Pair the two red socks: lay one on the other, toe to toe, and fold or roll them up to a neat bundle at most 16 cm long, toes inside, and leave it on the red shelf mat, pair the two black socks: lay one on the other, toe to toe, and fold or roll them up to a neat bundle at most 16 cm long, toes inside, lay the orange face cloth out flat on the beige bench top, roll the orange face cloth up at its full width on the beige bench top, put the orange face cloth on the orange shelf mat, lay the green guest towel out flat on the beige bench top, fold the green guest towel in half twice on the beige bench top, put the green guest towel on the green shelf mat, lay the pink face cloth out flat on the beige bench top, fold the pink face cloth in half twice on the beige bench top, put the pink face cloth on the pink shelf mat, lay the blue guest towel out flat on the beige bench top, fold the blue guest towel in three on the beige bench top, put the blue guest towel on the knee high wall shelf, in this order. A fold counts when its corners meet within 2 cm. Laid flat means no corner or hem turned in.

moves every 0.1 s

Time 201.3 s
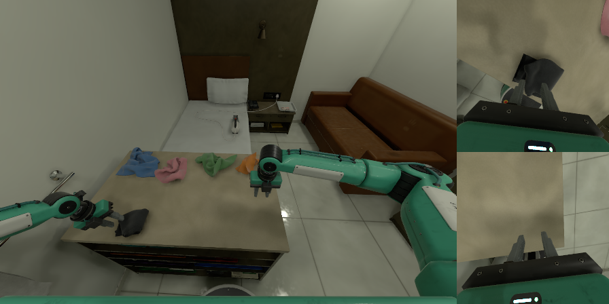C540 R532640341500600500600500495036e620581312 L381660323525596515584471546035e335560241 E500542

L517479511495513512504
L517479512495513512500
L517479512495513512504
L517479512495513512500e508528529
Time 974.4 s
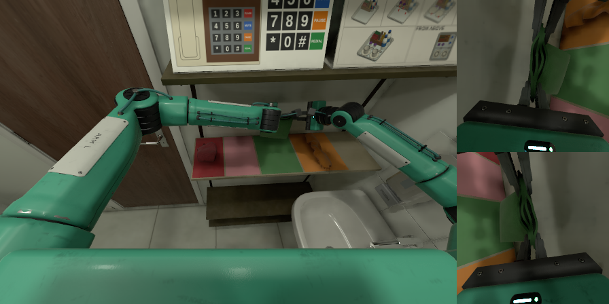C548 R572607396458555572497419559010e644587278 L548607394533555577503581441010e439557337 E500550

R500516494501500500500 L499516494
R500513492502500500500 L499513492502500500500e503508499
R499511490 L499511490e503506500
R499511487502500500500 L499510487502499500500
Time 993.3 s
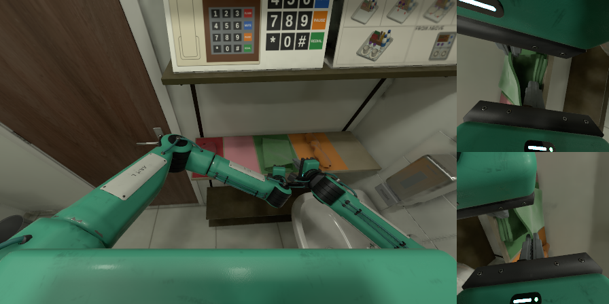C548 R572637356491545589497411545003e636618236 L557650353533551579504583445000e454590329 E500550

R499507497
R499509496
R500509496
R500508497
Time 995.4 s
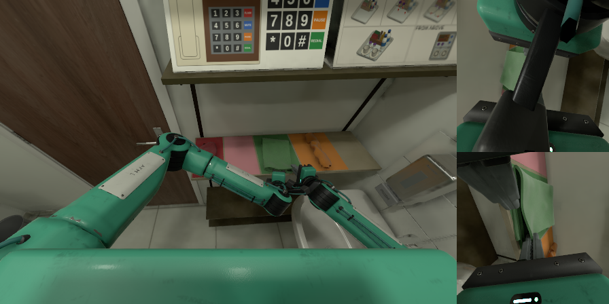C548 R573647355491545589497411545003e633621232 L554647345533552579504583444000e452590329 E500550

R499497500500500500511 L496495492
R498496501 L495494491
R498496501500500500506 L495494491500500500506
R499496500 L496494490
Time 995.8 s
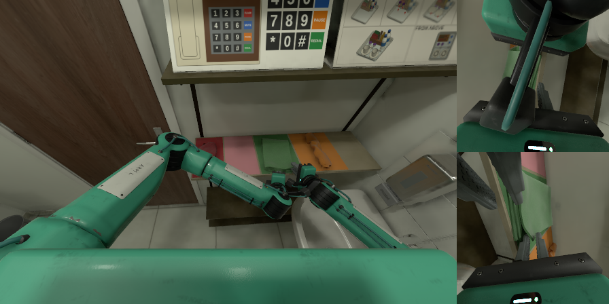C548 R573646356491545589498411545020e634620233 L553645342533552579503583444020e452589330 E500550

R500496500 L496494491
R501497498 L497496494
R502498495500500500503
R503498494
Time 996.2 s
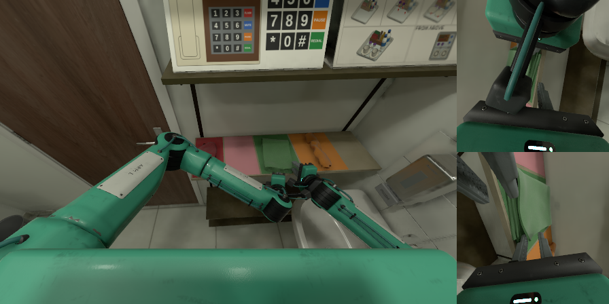C548 R573645355491546589498411546023e635619232 L552643339533552579503583444020e451589330 E500550

R503498494
R503498494
R504498494500500500503
R504497492500499500500
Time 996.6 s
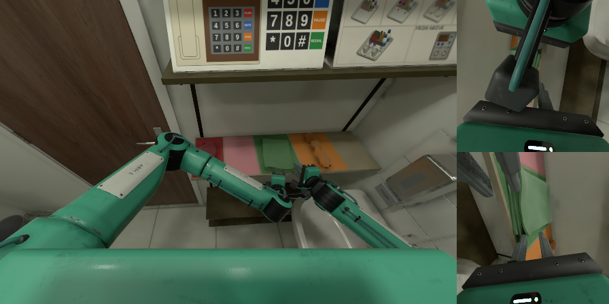C548 R575645353491545589498411545026e636617230 L552643339533552579503583444020e451589330 E500550

R504496489500498500500
R504495488499497501500
R503496488499497502504
R503496489499497501500
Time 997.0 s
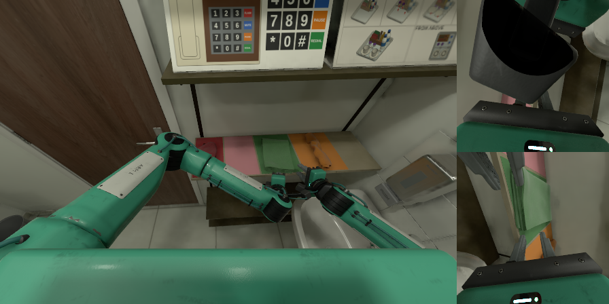C548 R577643349487546588497411546030e641610227 L552643339533552579503583444020e451589330 E500550

R502496490499497501500
R501496493 L499499499
hold
hold
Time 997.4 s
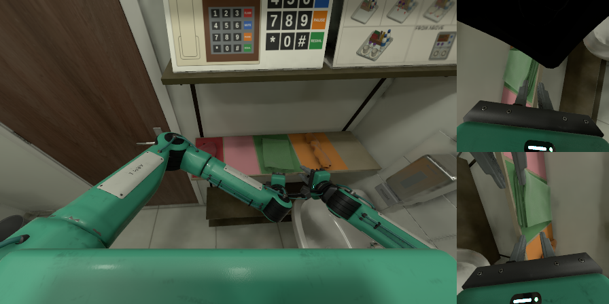C548 R578642346484547587497412547030e644605226 L552643339533552579503583444020e451589330 E500550

hold
hold
R495499504498496502490 L500498508500500500493e501494502
R490498509495492504480 L501496518499500500488e499491504
R489497511494491505500 L502495523e496491504
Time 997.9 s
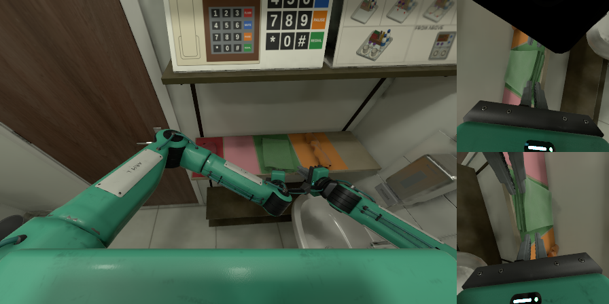C548 R576642349478549584497413550010e646602231 L553643344533552579503583444006e451587331 E500550

R489497510493491505490 L501495524498500500494e496493503
R488496509493491506500 L501495522e496493503
R489497509494491505500 L500495520499500499500e497494502
R491499509496494503500 L499498517
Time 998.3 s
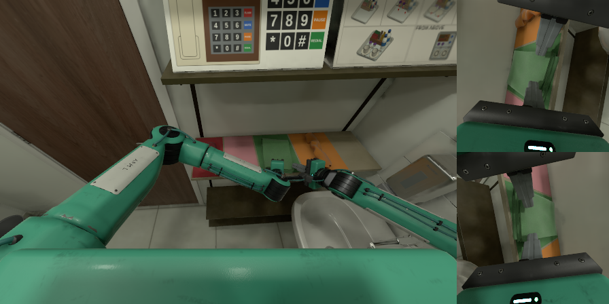C548 R572641354462555574496419558000e651593242 L554641354533554577504581442000e449584332 E500550

R493502510 L498501514500500500500
R492504511 L498504512
R492503510 L498503511
R495505505 L499505506
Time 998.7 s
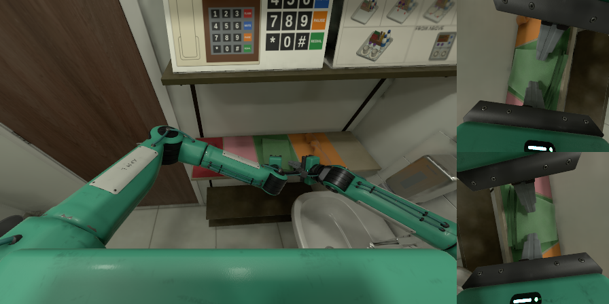C548 R569644358461556574496419559000e649596247 L553643360533554577504581442000e448584332 E500550

R498507501 L499507501
R499507499 L499508498
R499507498 L499507498
R499508498 L500507498
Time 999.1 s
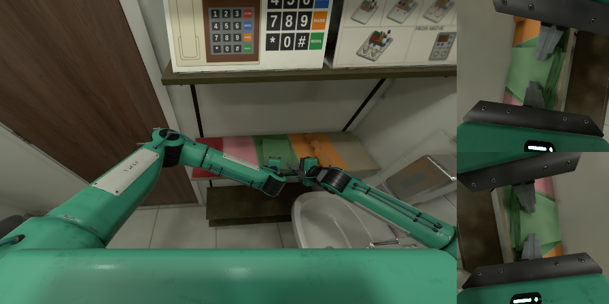C548 R569647359461555574496419559000e648599247 L553647360533554577504581442000e448587331 E500550

R499507499 L499507499
R499504499 L499504499
hold
hold
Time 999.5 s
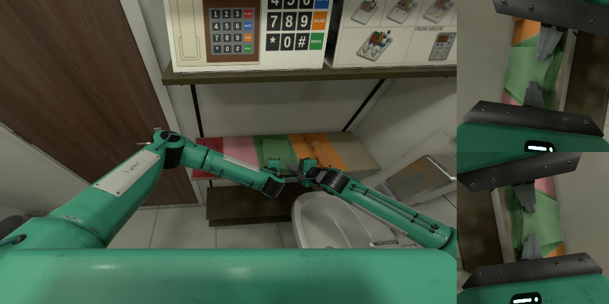C548 R569649359461555574496419559000e647600247 L554648360533554578504581442000e449588331 E500550

R500501501 L500501501
R501501503 L501501502
R502501505 L501501503
R502501506 L501501504
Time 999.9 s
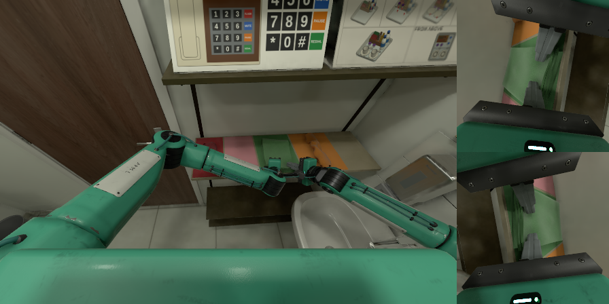C548 R569649360461555574496419559000e647600248 L554649361533554578504581442000e449588331 E500550

R502500506 L501500504
R502500506 L501500504
R502501506 L501500504
R502501506 L501500504
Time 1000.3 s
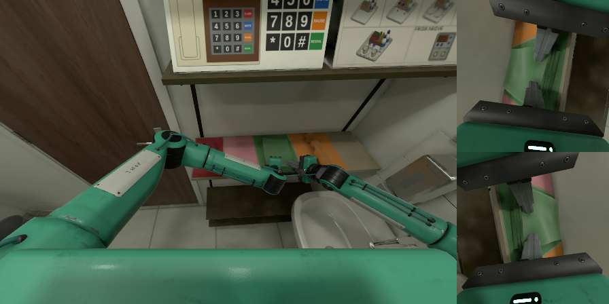C548 R570649363461555574496419559000e647600250 L555648363533554578504581442000e450588331 E500550

R502501505 L501500504
R502500505 L501501503e504497501
L501501502
R501501501 L500500501
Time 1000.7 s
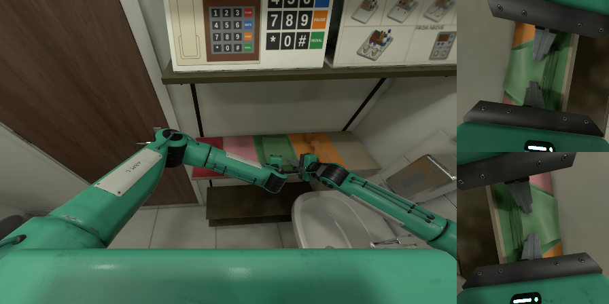C548 R571648365461555574496419559000e647599251 L556648364533554578504581442000e451587331 E500550

hold
hold
R500494499 L499494499
R501488499 L498488499
R501485499 L498485498
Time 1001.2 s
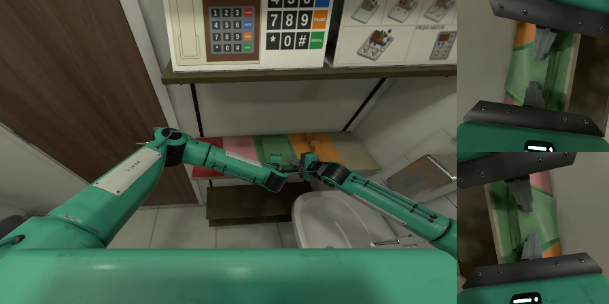C548 R572646365461555574496419559000e648597251 L556646364533554577504581442000e450585331 E500550

R501484497500500500520 L497484496500500500520
R503484489 L495485489
R506485481501500500540 L493487481500500500532
R509487477 L492487477e497495502
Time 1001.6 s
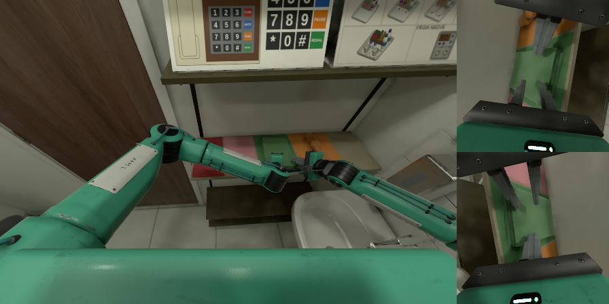C548 R573641362461555574497419559000e651591248 L554641360533554577503581442030e448583332 E500550

R509487477500500500540 L492487477500500500520e498494502
R509488478500500500540 L492488477e498496501
R508489480500500500540 L493488479e498497501
R504493487500500500530 L495492487
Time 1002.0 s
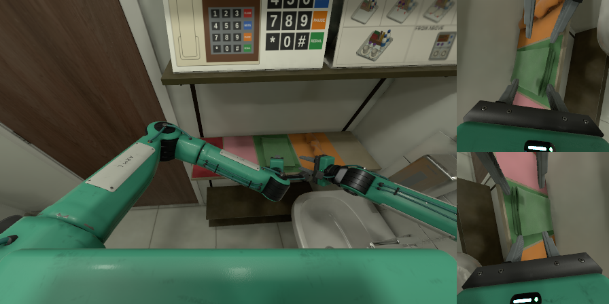C548 R577636353461555574497419559041e655579242 L551636351533554577503581441060e447581333 E500550

hold
hold
hold
R499499498
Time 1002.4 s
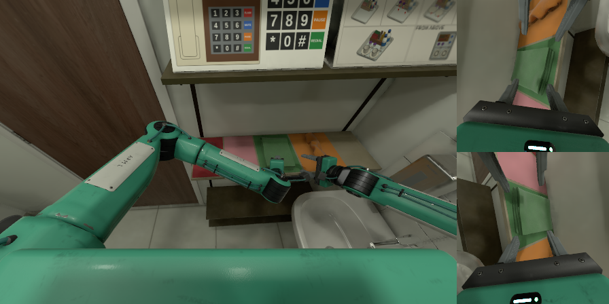C548 R578635351461555574497419559060e656577241 L551635349533555577503581441060e447581333 E500550

hold
L499499498
L499499498
hold
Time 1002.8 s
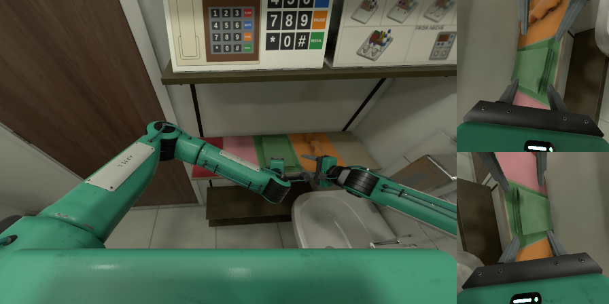C548 R578635351461555574497419559060e656577241 L551635349533554577503581441060e447581333 E500550

hold
R496496494497500499500 L484495493496499500500
R493493489493501498500 L469491486492499501500
R491490487492501498500 L462489485491498501500e468491505
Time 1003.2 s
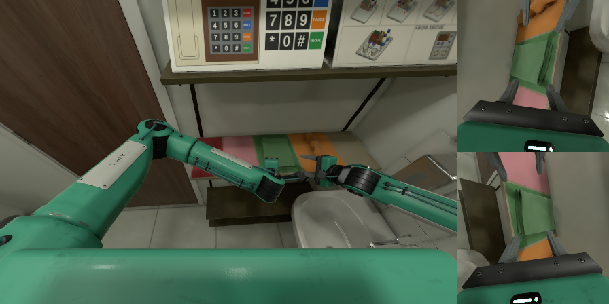C548 R576633348463560570496423564060e656575242 L542632345531560573503576436060e440580334 E500550

R491491487492501499500 L462489485491498501500e469490504
R493492489492501499500 L464489485491498501500e468491502
R493493489492500499500 L464490486491498501500e467492500
R492493490492500499500 L463491487490498501500e466492499
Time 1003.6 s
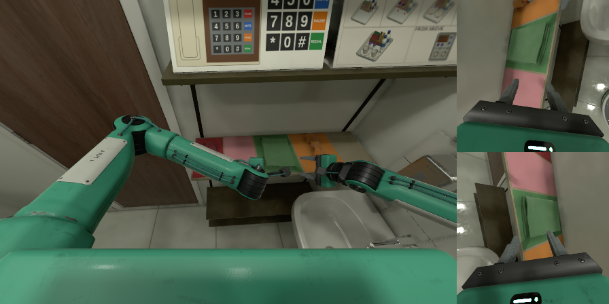C548 R574630344464569563496431573060e657572244 L527628340529570565504567426060e427576335 E500550

R490494490492501498503 L462492488490498501503
R488494492493502499500 L459492490491498501500
R486494494494503499494 L457493493492499502495
R485495495495503500500 L456495495492499502500
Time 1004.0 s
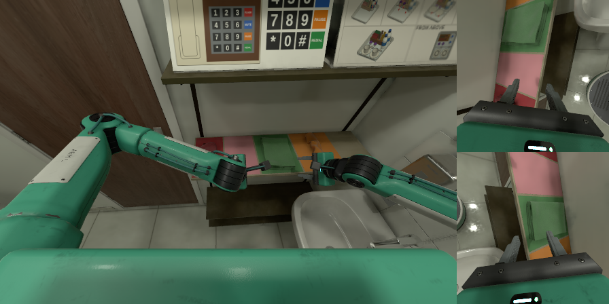C548 R569628341467576557497439579057e656577247 L510625336526579556504557418057e410573333 E500550

R485496496495504500500 L455496496492499502500e456487488
R485496497495504499500 L455496496492499502500e455486485
R485495498495503499500 L455496497492499502497e454486482
R485495498495503500500 L455497497492499502507
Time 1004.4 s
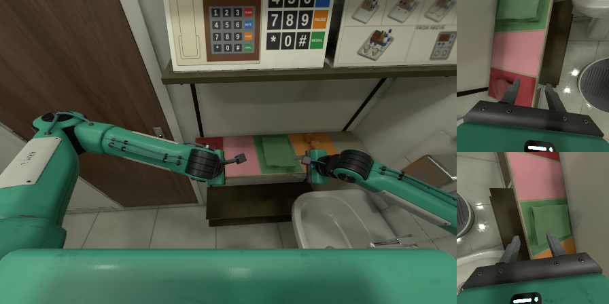C548 R563626340470580552501445584057e652587253 L491623335523586546504547412054e390567327 E500550

R484496497495504500496 L455497496492499502500
R484496497495504499500 L455496496492498502500
R484496497494503499495 L455496496492499502497
R485496497494503500500 L455496497493499502507
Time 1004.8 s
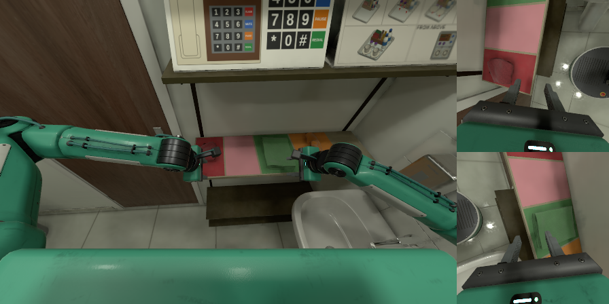C548 R557625340473584548505452587052e647596261 L475622334520590538505537407051e371562315 E500550

R485496497495504500500 L456496496493499502500e463486467
R485496497495504499500 L455496495492499502500
R486496497495503499500 L458496496492499502500
R491497498 L473498497
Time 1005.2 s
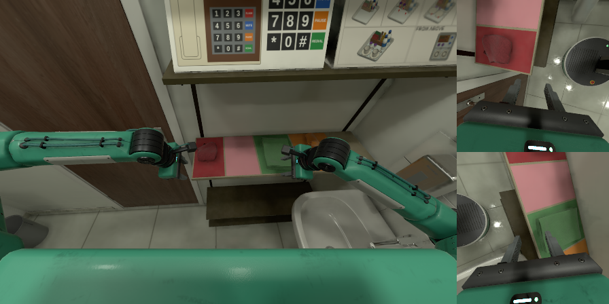C548 R551624339476588542510459591052e641602270 L454621333517595527505526404051e356558300 E500550

R497498499499501500503 L491498499498499501503
hold
L502499499500500500496
hold
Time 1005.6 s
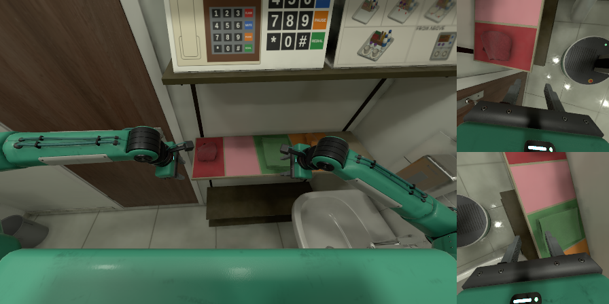C548 R550624339476588542510460591055e640603271 L453621333517595526506525403050e354558298 E500550

R499499498500500500503
R499499498500500500495
hold
hold
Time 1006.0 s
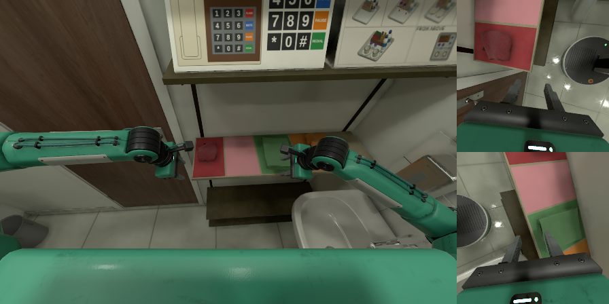C548 R551623339476588542510460591050e640603271 L453621333517595526505525403050e354558298 E500550

hold
hold
R500500499 L501500500
R501500499
hold
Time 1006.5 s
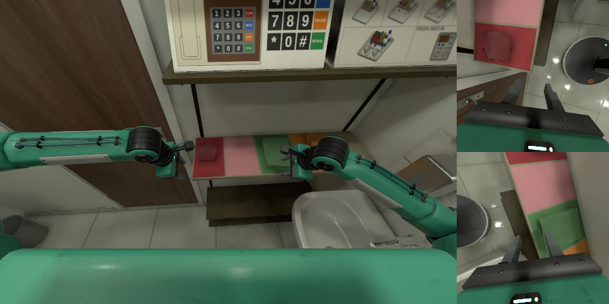C548 R551624339476588542510460591050e640603271 L454621333517595526505525403050e355558298 E500550

hold
hold
B497500504
B490501516
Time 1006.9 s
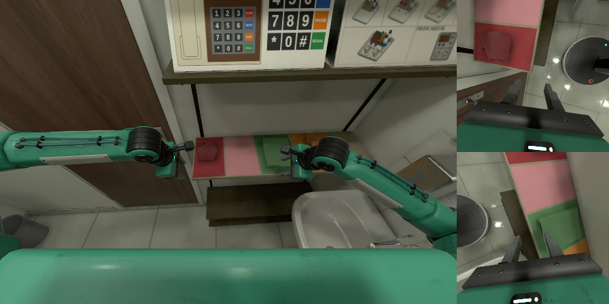C548 R551624339476588542510460591050e640603270 L454621333517595526505525403050e354558298 E500550

R499499498 B480503532
L498498495501500500500 B469504546
B461504558
B457504565
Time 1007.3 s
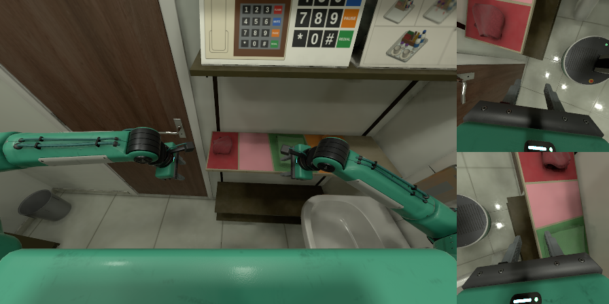C548 R551624338476588542510460591050e641602269 L454621332517595526505526403050e354558297 E500550

B456504568
B458504565
B463503557
B470503546
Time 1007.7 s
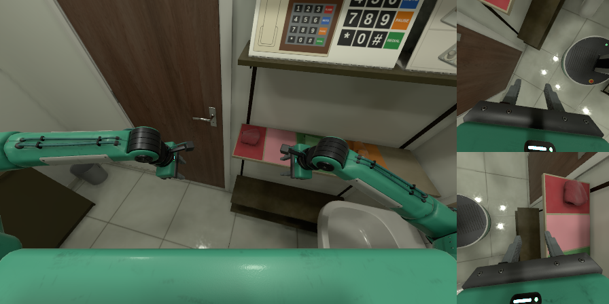C548 R551624339477588542510459591050e641603271 L454621333517595526506526404050e355558299 E500550

B480502531
B491501515
L502500502 B498501507
B500501510
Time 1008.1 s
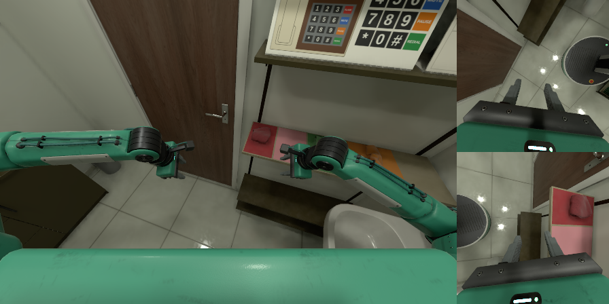C548 R551624340476588542510460591050e640603272 L454621334517595526505526404050e355558299 E500550

B500501518
B499502527
B498503534
B497503542
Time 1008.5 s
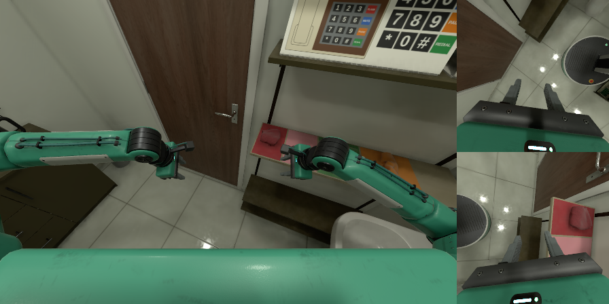C548 R551624339476588542510460591050e640603270 L454621333517595526505526404050e354558298 E500550

B497503549
B497504556
B497505562
B497505567
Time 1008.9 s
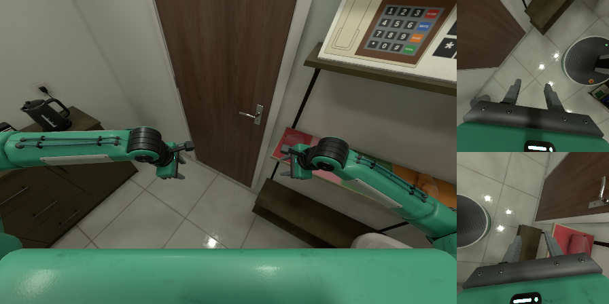C548 R551624339476588542510460591050e640603270 L454621333517595526505526403050e354558298 E500550

B497505572
B496505576
B495506579
B495506581
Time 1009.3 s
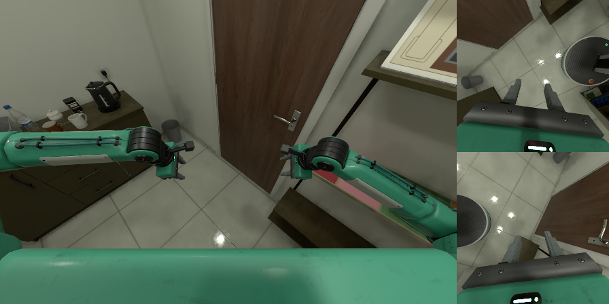C548 R551624339476588542510460591050e638603274 L454621333517595526505526403050e352558293 E500550

B496506582
B496506583
B495506583
B495506582
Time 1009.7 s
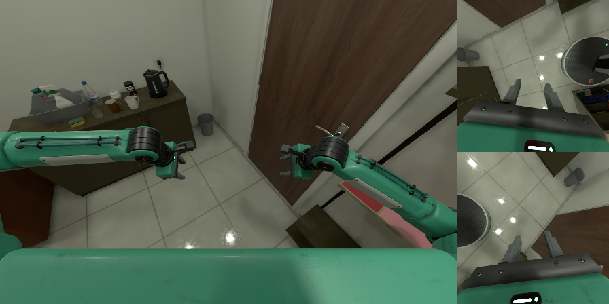C548 R551624339476588542510460591050e640603270 L454621333517595526505526403050e355558298 E500550

B496506580
B496505577
B496505573
B496505569
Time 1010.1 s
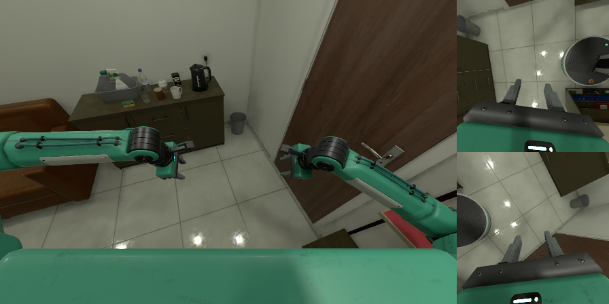C548 R551624339476588542510460591050e641603270 L454621333517595526505526404050e355558298 E500550

B497505564
B497504558
B497504552
B497503545
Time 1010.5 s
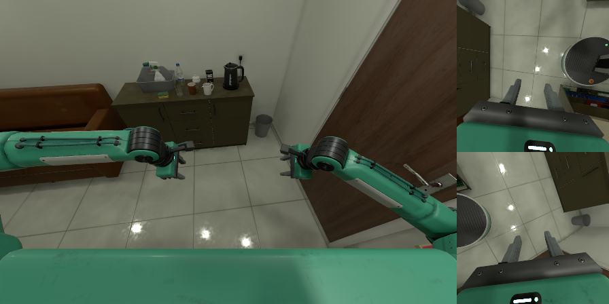C548 R551624339476588542510460591050e641603270 L454621333517595526505526404050e355558298 E500550

B498503538
B499502530
B499501522
B499501514
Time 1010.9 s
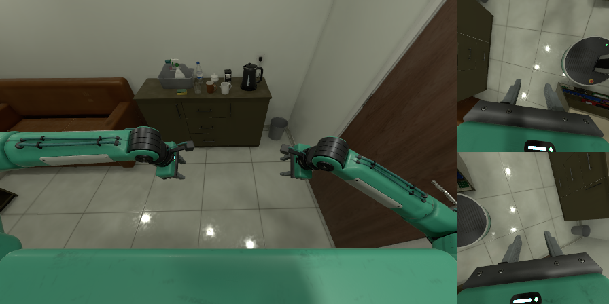C548 R551624339476588542510460591050e641603271 L454621333517595526505526404050e355558298 E500550

hold
B500500504
B500500508
B501501515
